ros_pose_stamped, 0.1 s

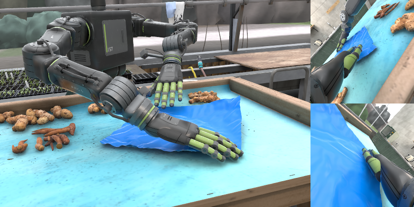R 641 -476 862, 25 6 -97, 93 25 26, 30, tips 55 104 74, 27 143 96, 3 154 101, -18 145 97, -40 123 85. L 454 -233 902, 5 -13 -99, -32 94 -14, 30, tips 55 -104 74, 27 -144 97, 4 -154 102, -18 -145 98, -40 -123 85. Camera 843 -971 1181, -48 82 -31, 87 49 -5
right_pose: {position: {x: 0.6414, y: -0.4756, z: 0.8620}, orientation: {x: 0.604, y: 0.786, z: 0.102, w: 0.079}}
right_gripper: {position: 0.0299}
right_thumb: {thumb_x: 0.0554, thumb_y: 0.1036, thumb_z: 0.0745}
right_index: {index_x: 0.0269, index_y: 0.1431, index_z: 0.0964}
right_middle: {middle_x: 0.0026, middle_y: 0.1538, middle_z: 0.1011}
right_ring: {ring_x: -0.0177, ring_y: 0.1450, ring_z: 0.0973}
right_little: {little_x: -0.0400, little_y: 0.1229, little_z: 0.0848}
left_pose: {position: {x: 0.4538, y: -0.2329, z: 0.9016}, orientation: {x: -0.162, y: 0.984, z: -0.070, w: 0.014}}
left_gripper: {position: 0.0300}
left_thumb: {thumb_x: 0.0551, thumb_y: -0.1037, thumb_z: 0.0740}
left_index: {index_x: 0.0269, index_y: -0.1436, index_z: 0.0970}
left_middle: {middle_x: 0.0041, middle_y: -0.1538, middle_z: 0.1020}
left_ring: {ring_x: -0.0177, ring_y: -0.1448, ring_z: 0.0975}
left_little: {little_x: -0.0395, little_y: -0.1228, little_z: 0.0850}

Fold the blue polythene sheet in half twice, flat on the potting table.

right_pose: {position: {x: 0.6397, y: -0.4762, z: 0.8583}, orientation: {x: 0.606, y: 0.786, z: 0.096, w: 0.073}}
right_gripper: {position: 0.0269}
right_thumb: {thumb_x: 0.0549, thumb_y: 0.1038, thumb_z: 0.0745}
right_index: {index_x: 0.0264, index_y: 0.1438, index_z: 0.0968}
right_middle: {middle_x: 0.0036, middle_y: 0.1468, middle_z: 0.1081}
right_ring: {ring_x: -0.0177, ring_y: 0.1451, ring_z: 0.0974}
right_little: {little_x: -0.0401, little_y: 0.1227, little_z: 0.0844}
left_pose: {position: {x: 0.4515, y: -0.2338, z: 0.9020}, orientation: {x: -0.168, y: 0.983, z: -0.068, w: 0.016}}
left_gripper: {position: 0.0297}
left_thumb: {thumb_x: 0.0554, thumb_y: -0.1034, thumb_z: 0.0746}
left_index: {index_x: 0.0269, index_y: -0.1438, index_z: 0.0970}
left_middle: {middle_x: 0.0041, middle_y: -0.1528, middle_z: 0.1020}
left_ring: {ring_x: -0.0177, ring_y: -0.1442, ring_z: 0.0975}
left_little: {little_x: -0.0395, little_y: -0.1221, little_z: 0.0858}
